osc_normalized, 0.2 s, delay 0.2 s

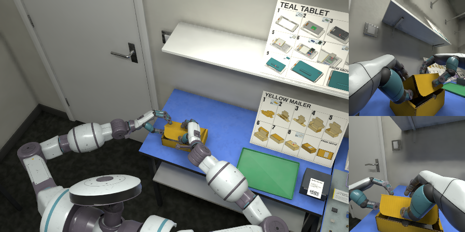R 738 -71 932, 30 60 -74, 94 -5 35, 42, tips 21 26 153, 30 87 154, 6 91 154. L 762 29 906, 16 -84 -51, -77 22 -60, 34, tips 21 -31 153, 30 -84 155, 6 -86 155. Base. Camera -277 -493 2487, 56 25 -79, 34 -94 -6

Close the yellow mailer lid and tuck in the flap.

[0.004, 0.000, -0.003, 0.000, -0.059, -0.011, 0.57, 0.000, 0.000, 0.000, 0.000, 0.000, 0.000, 0.000, 0.000, 0.000, 0.000, 0.000, 0.000, 0.000, 0.000, 0.000, 0.49, -0.003, 0.015, 0.001, 0.000, -0.008, 0.002, 0.000, 0.000, 0.000, 0.000, 0.000, 0.000]
